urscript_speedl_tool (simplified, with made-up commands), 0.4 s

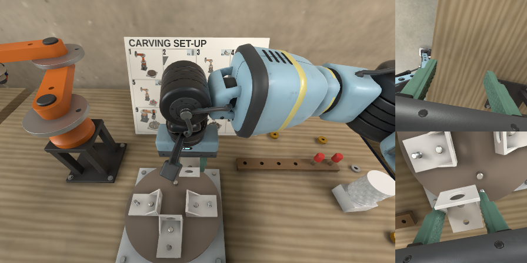R -19 363 199, 0 100 -1, -100 0 2, 48. L -480 265 52, -1 100 0, 2 0 100, 68. Base. Head 0 50. Camera 472, 0 77 64, 100 0 0

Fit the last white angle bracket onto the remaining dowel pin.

right: speedl(in_tool([0.047, 0.082, 0.038, 0.00, 0.00, 0.00]), a=5)
right: rq_move(167)
left: speedl(in_tool([0.000, 0.000, 0.000, 0.00, 0.00, 0.00]), a=5)
left: rq_move(98)
set_base([0.000, 0.000, 0.000])
set_head([0.00, 0.00])
